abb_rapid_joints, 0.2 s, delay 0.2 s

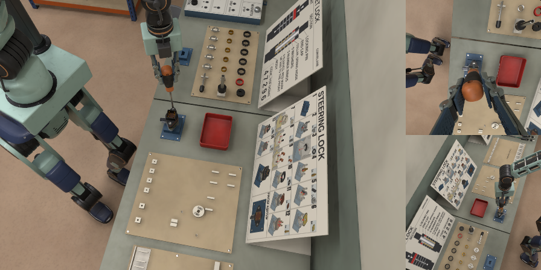R joints -17 13 19 115 -5 53 86, 372 225 1050, 0 0 -100, 74 67 0, 31. Torso joints 398. Base. Camera 762 -244 1768, -24 42 -87, 87 50 0
MoveAbsJ [-16.6,13.2,18.7,114.9,-5.1,52.8,85.9], vmax, fine, tool0;
g_MoveTo 30.8;
Set_torso [397.6];
Set_base [0.0,0.0,0.0];

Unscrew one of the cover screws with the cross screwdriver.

MoveAbsJ [-19.7,13.6,15.3,115.5,-4.3,51.7,108.2], vmax, fine, tool0;
g_MoveTo 21.6;
Set_base [0.0,-0.1,0.0];
